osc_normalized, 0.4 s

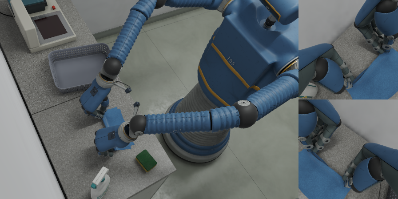R 879 -105 912, -22 3 -97, 97 9 -22, 0, tips 25 67 198, 37 82 200, 7 82 200, -22 81 194. L 908 74 912, -17 2 -98, -91 39 17, 0, tips 25 -66 197, 38 -81 200, 7 -82 199, -22 -81 194. Camera 1194 505 2199, -39 -38 -84, -85 51 16

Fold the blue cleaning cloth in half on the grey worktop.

[0.022, -0.004, 0.007, 0.000, 0.000, 0.000, 0.67, -0.013, -0.276, 0.063, 0.006, 0.227, 0.045, -0.001, 0.170, 0.019, 0.000, 0.100, -0.009, 0.027, -0.005, 0.013, -0.004, -0.016, -0.007, 0.65, -0.021, 0.280, 0.068, 0.009, -0.232, 0.045, -0.002, -0.164, 0.026, 0.003, -0.096, -0.009]
